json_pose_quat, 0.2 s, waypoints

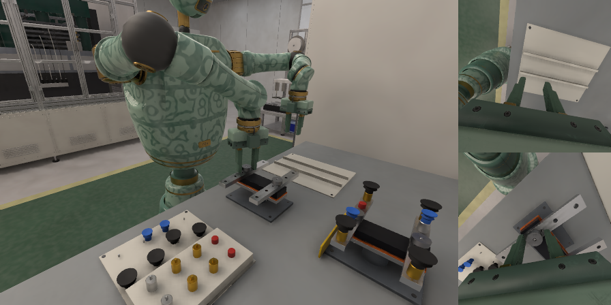R 380 -29 98, 0 1 -100, 43 90 1, 39. L 367 271 150, 0 0 -100, 100 1 0, 37. Base. Camera 754 -508 393, -63 67 -38, 72 69 2
{"right": {"position": [0.380, -0.029, 0.098], "rotation": [0.001, 0.219, 0.976, 0.003], "gripper": 0.039}, "left": {"position": [0.367, 0.271, 0.150], "rotation": [0.002, -0.705, -0.709, -0.001], "gripper": 0.037}, "base": [0.000, 0.000, 0.000]}

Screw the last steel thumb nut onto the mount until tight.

{"right": {"position": [0.380, -0.029, 0.099], "rotation": [0.000, -0.033, 0.999, 0.003]}}
